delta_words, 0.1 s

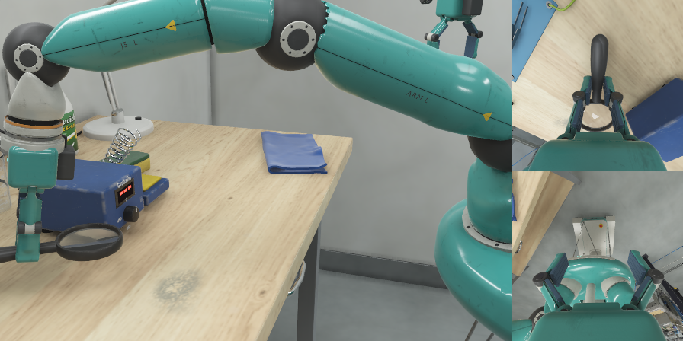R 399 183 1133, 0 100 0, 88 0 47, 96. L -282 326 605, -16 98 -7, -39 0 92, 20. Camera 1270, 0 35 94, 100 0 0

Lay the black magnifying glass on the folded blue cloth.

R right 0 L right 3 tipaway 0 close 20
